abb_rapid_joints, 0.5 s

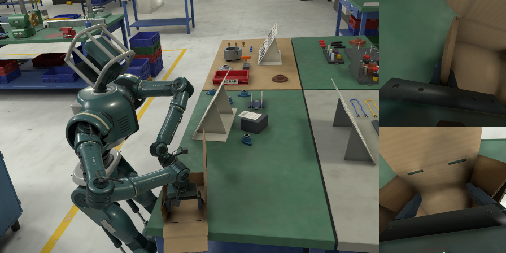R joints 70 60 -86 109 -94 74 -55, 408 -233 31, -4 20 -98, -98 -22 0, 110. L joints 102 -13 -125 103 -112 70 -42, 376 -63 23, 48 10 -87, 22 -97 1, 9. Torso joints 368. Base. Camera 748 -1329 986, -23 86 -46, 97 21 -8
T_ROB_R: MoveAbsJ [69.9,60.3,-85.5,109.2,-93.8,74.0,-55.3], vmax, fine, tool0;
T_ROB_R: g_MoveTo 109.9;
T_ROB_L: MoveAbsJ [101.6,-13.5,-125.0,103.1,-111.8,70.3,-42.4], vmax, fine, tool0;
T_ROB_L: g_MoveTo 9.0;
Set_torso [367.7];
Set_base [0.0,0.0,0.0];

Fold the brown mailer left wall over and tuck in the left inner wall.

T_ROB_R: MoveAbsJ [72.3,62.2,-83.4,109.5,-90.3,77.2,-59.3], vmax, fine, tool0;
T_ROB_R: g_MoveTo 99.2;
T_ROB_L: MoveAbsJ [101.2,-14.0,-125.7,103.0,-112.8,70.4,-41.5], vmax, fine, tool0;
T_ROB_L: g_MoveTo 0.0;
Set_base [0.0,0.1,0.0];
